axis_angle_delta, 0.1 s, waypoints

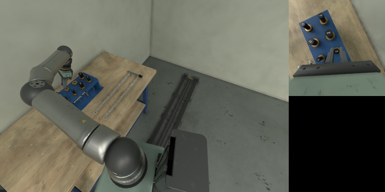R 602 -355 183, 27 38 -88, 82 -58 0, 16. Base. Camera -50 78 827, 14 -58 -80, -97 -24 0

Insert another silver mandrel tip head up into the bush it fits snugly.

position: 0.0 0.0 -2.4; rotation: -0.66 -0.65 0.36 0.4; gripper: 0.0
base: 0.0 0.0 0.0
